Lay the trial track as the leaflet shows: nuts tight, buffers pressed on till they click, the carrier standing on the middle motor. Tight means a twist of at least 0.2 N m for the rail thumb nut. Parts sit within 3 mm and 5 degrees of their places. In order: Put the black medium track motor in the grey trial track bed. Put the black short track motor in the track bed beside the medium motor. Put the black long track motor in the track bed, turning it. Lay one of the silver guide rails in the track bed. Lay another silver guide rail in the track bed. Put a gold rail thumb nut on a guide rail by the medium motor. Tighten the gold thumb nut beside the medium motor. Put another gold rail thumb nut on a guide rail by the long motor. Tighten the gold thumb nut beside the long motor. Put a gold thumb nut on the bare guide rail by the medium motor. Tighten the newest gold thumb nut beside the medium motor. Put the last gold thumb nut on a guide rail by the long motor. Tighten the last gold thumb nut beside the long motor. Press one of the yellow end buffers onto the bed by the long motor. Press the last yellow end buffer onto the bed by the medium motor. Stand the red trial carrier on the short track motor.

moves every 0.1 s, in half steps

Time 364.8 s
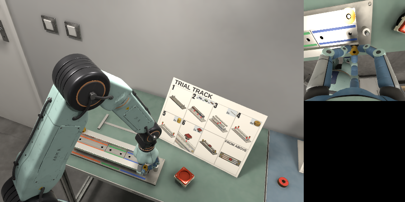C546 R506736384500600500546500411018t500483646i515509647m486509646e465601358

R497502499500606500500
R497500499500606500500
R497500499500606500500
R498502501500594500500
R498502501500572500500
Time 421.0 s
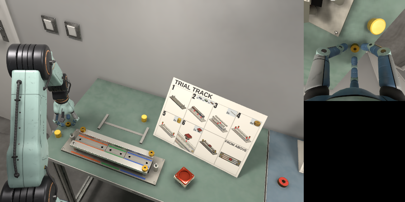C546 R411748448500600500406500533038t500473647i524514647m477513646e421618395

R500510500
R501508502
R501506502
R500504500
R500504500
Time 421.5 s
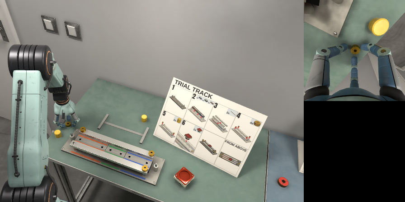C546 R411750449500600500406500533038t500473647i524514647m477513646e420619396

R500504500
R500506500
hold
R500504500
R500500500
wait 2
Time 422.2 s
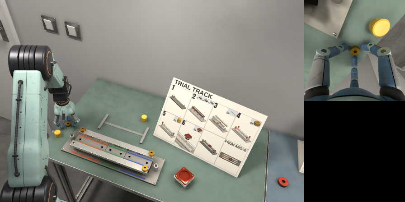C546 R411751448500600500406500533038t500473647i524514647m477513646e420619396

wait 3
Rt500505500i495497500m504498500
hold
Rt500505500i495497500
Rt500505500i495497500m504498500
Rt500505500i495497500m504498500
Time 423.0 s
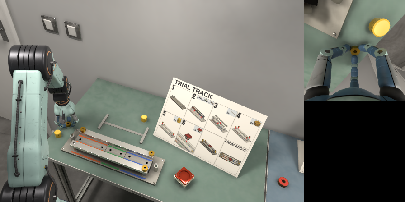C546 R411751448500600500406500533025t500480647i518510647m481511646e420619396

Rt500505500i495497500
Rt500505500i495497499m504498500
Rt500500499i499499499m504498500
Rt500503499i496497498m503498499
Rt500506497i492495496m506496497
Rt500509496i488493494m508495495
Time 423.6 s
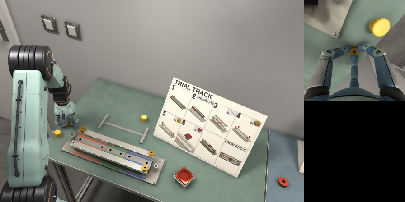C546 R411751448500600500406500533020t500483647i515509647m484509647e420619396

hold
hold
Rt500507497m508496496
R500494500i490493495
R500486500
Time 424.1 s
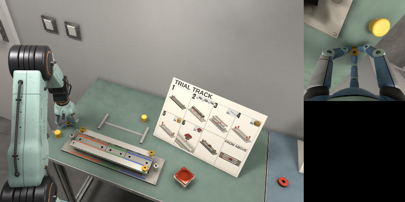C546 R411751448500600500406500533019t500483646i515509647m484509646e420619396

R502474499
R500464500
R498456501
R497450499500498500500
R499450498500488500500
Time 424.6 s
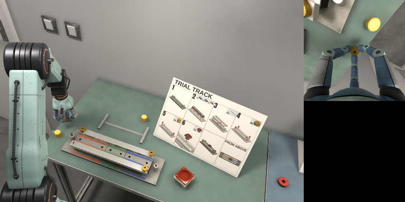C546 R411741448500600500406500533019t500483646i515509647m485509646e421613391

R500448496500476500500
R504454488500468500500
R508462477499466498500
R515474466499466498500
R518486459500464500500
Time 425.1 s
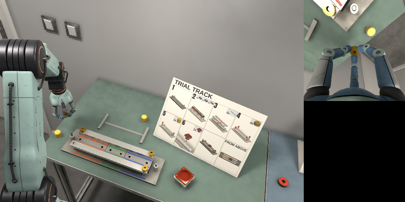C546 R413729444500600500400500506019t500483646i515509647m485509646e422606382

R519494456500464500500
R520498453500466500500
R520500453497466499500
R519498454497466499500
R520498453500466500500
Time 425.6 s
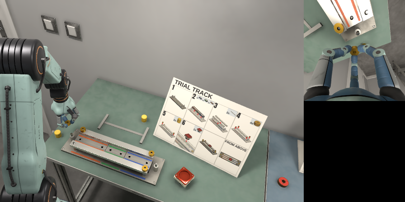C546 R419729431500600500404500472019t500483646i515509647m485509646e425600375

R521500455500466500500
R521500455499466498500
R519500456499466498500
R519502454500466500500
R519506454500468500500
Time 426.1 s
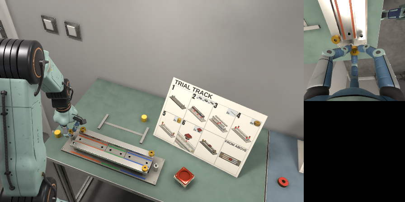C546 R424729419500600501418501443019t500483646i515509647m485509646e428596367

R515514462497474499500
R513520472497484499500
R507522484
R502516493m509497496
R501508497500500500500
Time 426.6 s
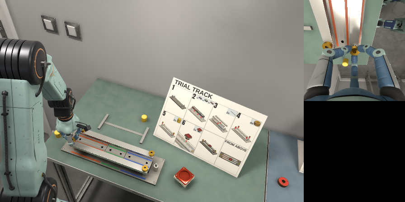C546 R427733412501600500426500433019t500483646i515509647m485509646e429596368

hold
R500500500
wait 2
R503502501
R505502502
R505504502
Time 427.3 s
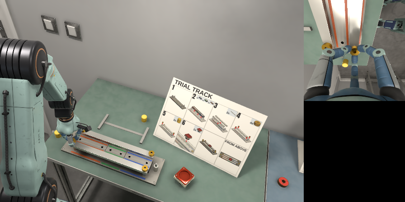C546 R427734412501600500426500433019t500483646i515509647m485510646e429596368

R503504503
R501504502
hold
R500502500
R500504500
